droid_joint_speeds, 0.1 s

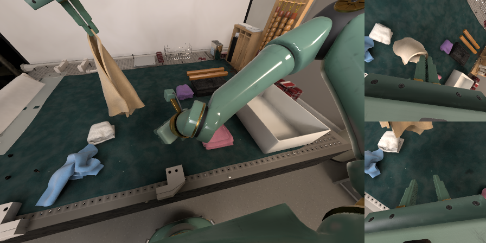R joints 122 24 -120 135 55 -67 116, 447 -7 943, 57 42 -71, 59 -81 0, 36. L joints 127 28 -78 84 132 -117 122, 576 117 1212, 44 -13 -89, 34 -89 30, 3. Torso joints 259. Base. Camera 175 -17 1289, 63 -15 -76, -22 -97 0

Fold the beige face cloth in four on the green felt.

[0.00, 0.00, 0.00, 0.00, 0.00, 0.00, 0.00, 0.67, 0.00, 0.00, 0.00, 0.00, 0.00, 0.00, 0.00, 1.00, 0.000, 0.000, 0.000, 0.00]
